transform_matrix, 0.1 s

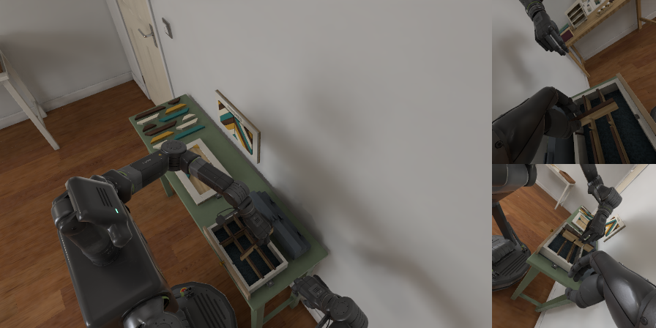R 400 -300 175, 0 10 -99, -1 99 10, 19, tips 15 30 124, 24 64 125, 6 64 126, -10 40 65, -21 39 59. L 407 -49 134, 1 -3 -100, -24 97 -4, 2, tips 14 -38 125, 25 -54 126, 6 -56 125, -10 -41 60, -22 -40 55. Base. Camera 123 -425 1185, 34 52 -78, 83 -56 -2
right matrix: -1.000 -0.005 -0.002 0.400 -0.006 0.995 0.100 -0.300 0.001 0.100 -0.995 0.175; gripper: 0.019; thumb: 0.015 0.030 0.124; index: 0.024 0.064 0.125; middle: 0.006 0.064 0.126; ring: -0.010 0.040 0.065; little: -0.021 0.039 0.059
left matrix: -0.972 -0.236 0.014 0.407 -0.237 0.971 -0.033 -0.049 -0.006 -0.036 -0.999 0.134; gripper: 0.002; thumb: 0.014 -0.038 0.125; index: 0.025 -0.054 0.126; middle: 0.006 -0.056 0.125; ring: -0.010 -0.041 0.060; little: -0.022 -0.040 0.055
base: 0.000 0.000 0.000

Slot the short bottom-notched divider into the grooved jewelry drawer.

right matrix: -1.000 -0.006 -0.001 0.400 -0.006 0.995 0.100 -0.300 0.001 0.100 -0.995 0.175; middle: 0.006 0.064 0.125; ring: -0.010 0.040 0.066
left matrix: -0.997 -0.073 0.007 0.389 -0.073 0.996 -0.043 -0.044 -0.004 -0.043 -0.999 0.121; gripper: 0.000; thumb: 0.015 -0.045 0.123; index: 0.023 -0.051 0.124; middle: 0.006 -0.053 0.124; little: -0.021 -0.040 0.055
